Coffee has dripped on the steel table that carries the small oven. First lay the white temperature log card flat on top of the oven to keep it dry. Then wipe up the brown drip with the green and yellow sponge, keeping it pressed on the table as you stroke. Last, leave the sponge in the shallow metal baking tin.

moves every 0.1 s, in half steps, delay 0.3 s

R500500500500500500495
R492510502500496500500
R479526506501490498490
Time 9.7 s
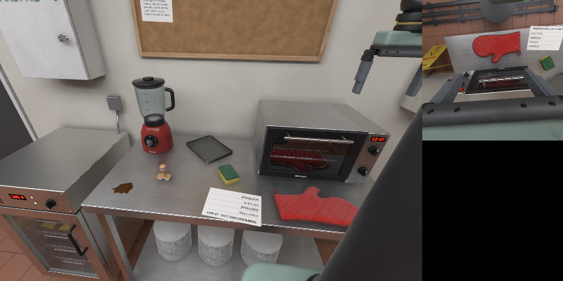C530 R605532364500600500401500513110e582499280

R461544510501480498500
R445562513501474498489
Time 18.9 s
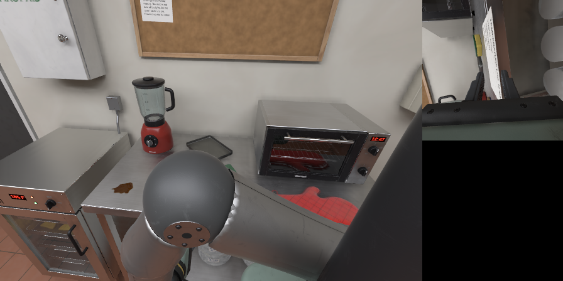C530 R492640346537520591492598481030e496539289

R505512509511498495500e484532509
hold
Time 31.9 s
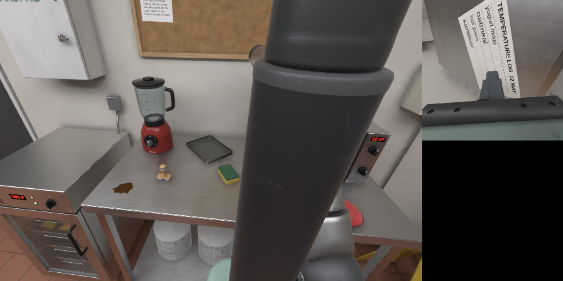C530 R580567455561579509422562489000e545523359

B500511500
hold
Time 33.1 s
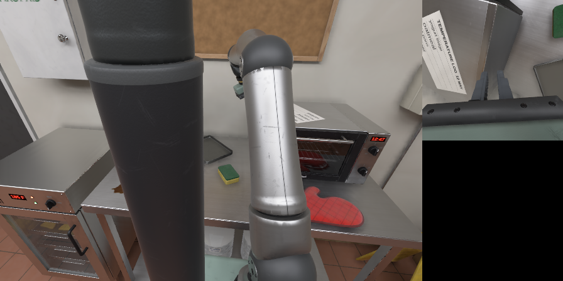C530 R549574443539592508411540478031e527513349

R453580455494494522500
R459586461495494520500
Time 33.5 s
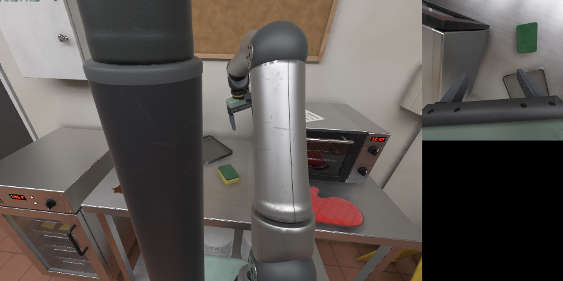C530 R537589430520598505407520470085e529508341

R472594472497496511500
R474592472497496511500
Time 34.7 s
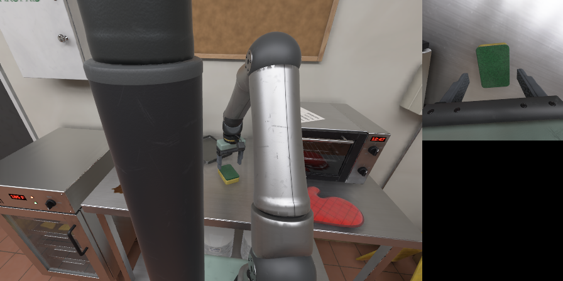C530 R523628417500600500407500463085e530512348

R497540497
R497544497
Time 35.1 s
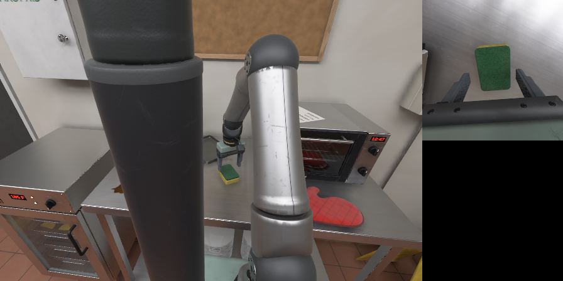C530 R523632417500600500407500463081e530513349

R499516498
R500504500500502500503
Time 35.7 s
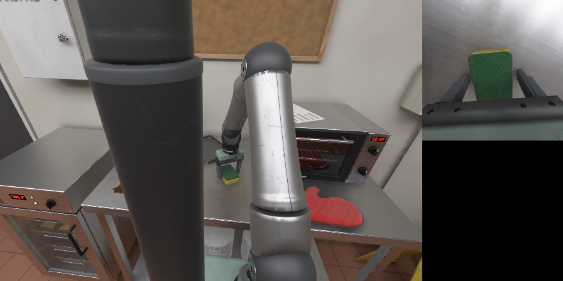C530 R523640416500600500407500464084e529516354

hold
hold
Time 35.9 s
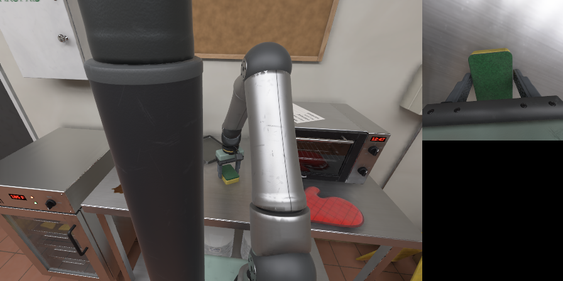C530 R523640416500600500407500464058e529516354

hold
R500498500
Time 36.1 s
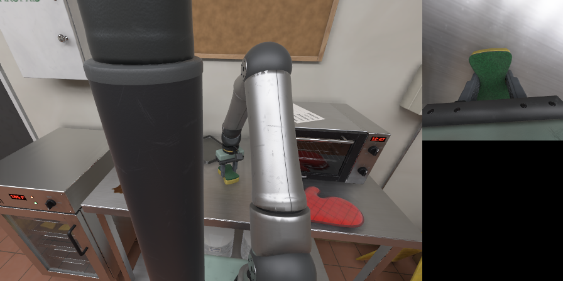C530 R523640416500600500407500464036e529516354

R498482499
R490464494
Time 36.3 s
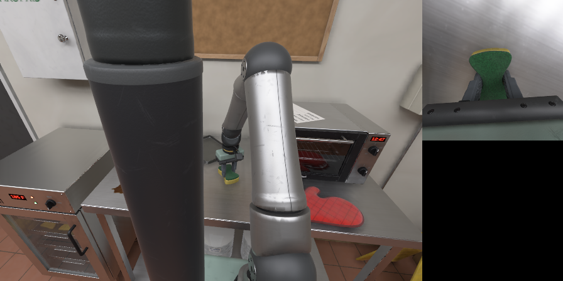C530 R523640416500600500407500464036e529516354

R470452479500504500500
R447454465500510500500
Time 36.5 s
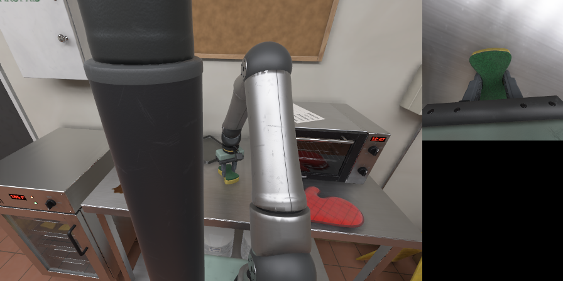C530 R523640416500600500407500464036e529516354

R429472453500512500500
R421490447500512500500
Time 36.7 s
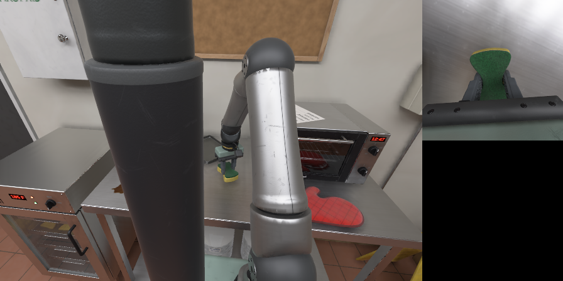C530 R521635415500600500406500465036e529514351

R417500446498514501500
R415500446498514501500
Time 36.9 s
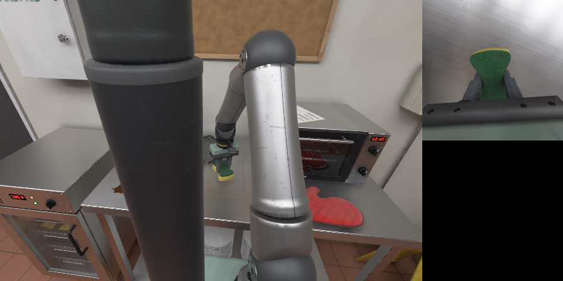C530 R514630411500600500405500469036e527511346

R414500451500514500500
R410500458500514500500
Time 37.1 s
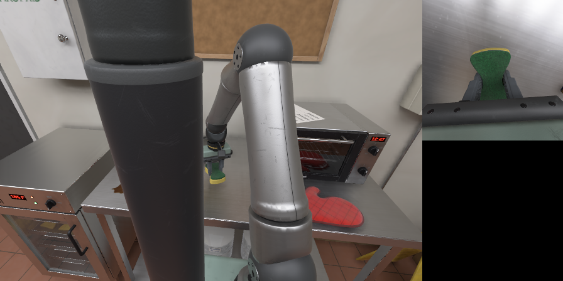C530 R505630404500600500404500473036e524509342

R406500467500514500500
R404500474500516500500
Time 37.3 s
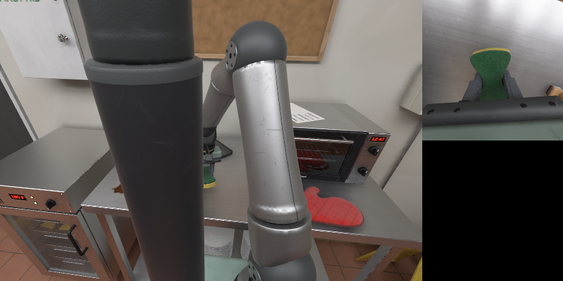C530 R495630399500600500402500479036e520508339

R402500483500516500500
R402500489498514501500
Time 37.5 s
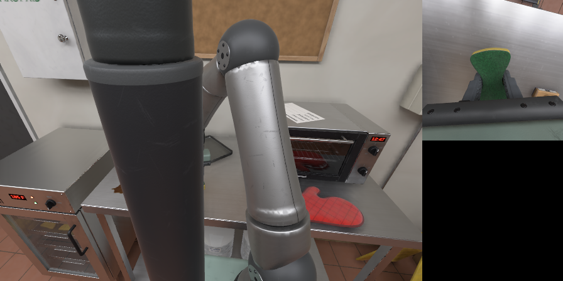C530 R485630394500600500401500484036e516508337

R401500500499514502500
R400500506501514502500
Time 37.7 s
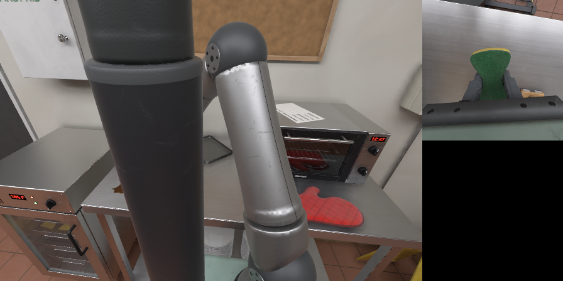C530 R474630392501600500400501491036e512509336

R401500508500514500500
R401502510500514500500
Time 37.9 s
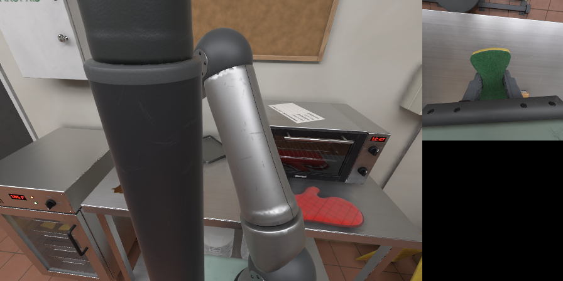C530 R463630391500600499400500496036e506511337

R408512512501512502500
R418524512501510502500
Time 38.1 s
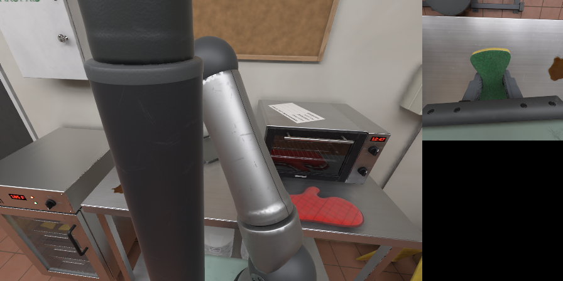C530 R452630392500600500400500502036e501514339

R446534506500508500500
R478538502
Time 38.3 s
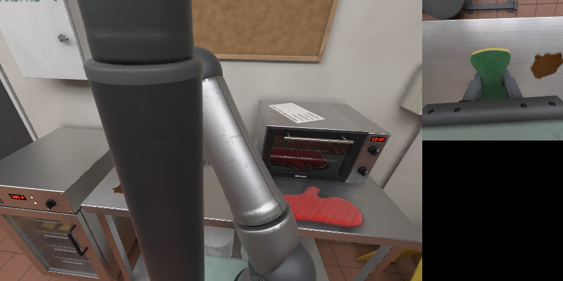C530 R441630393500600500400500507036e494518340

R496524501
hold
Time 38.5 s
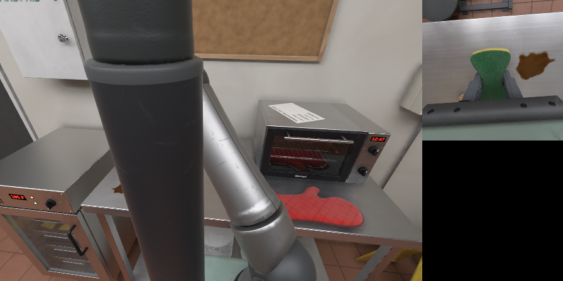C530 R433633394500600499401500511036e488523343

hold
R498512501
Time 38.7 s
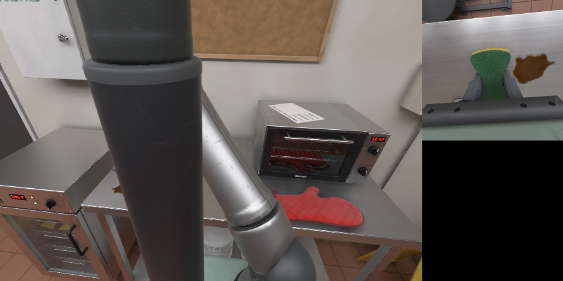C530 R431637394501600499401501512036e485526344

R495526503
R481524505
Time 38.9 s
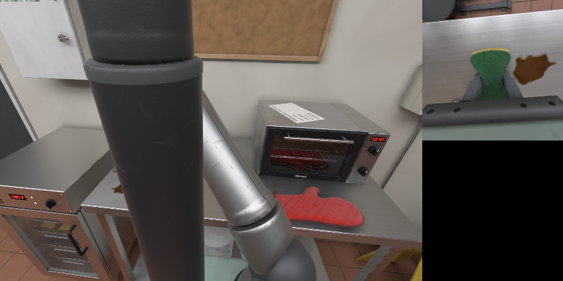C530 R431637394500600499401500512036e485526344

R466514505
R452510505
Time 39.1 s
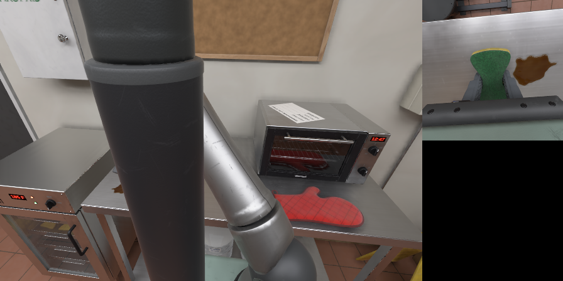C530 R431639395500600499401500512036e485527345

R441508505
R438506507
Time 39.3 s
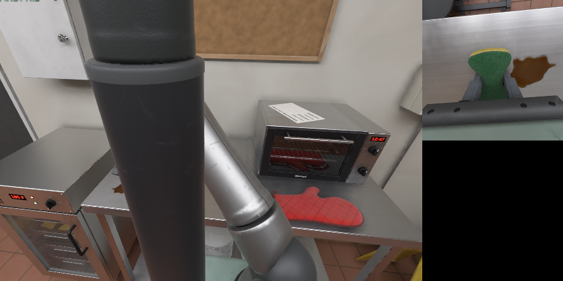C530 R429641395500600500401500512036e483529346

R438506507501500502500
R438506507
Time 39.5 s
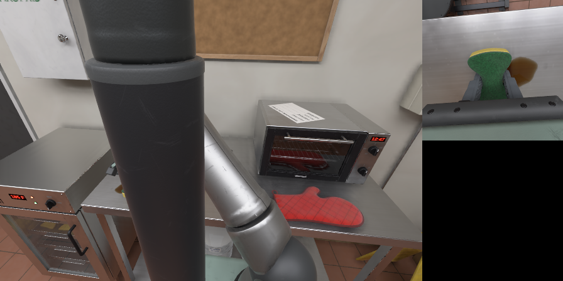C530 R423641396500600499401501512036e480531346

R438506507
R438506507
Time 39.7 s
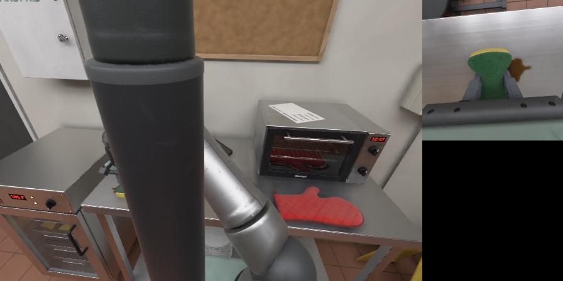C530 R416641397501600500401501512036e477535347

R444506507
R465506507
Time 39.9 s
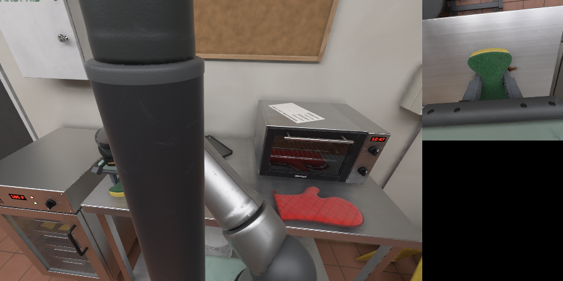C530 R410641398500600500401500512036e473539348

R490506509
R520504505
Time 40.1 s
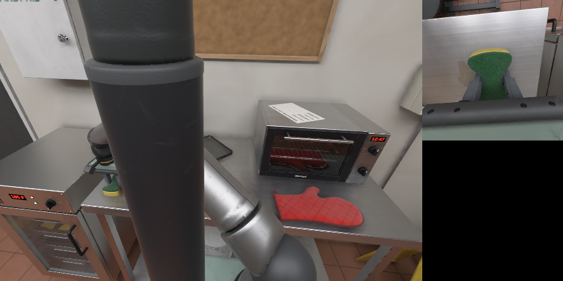C530 R403641398500600500401500512036e470544348

R548506500
R561504496
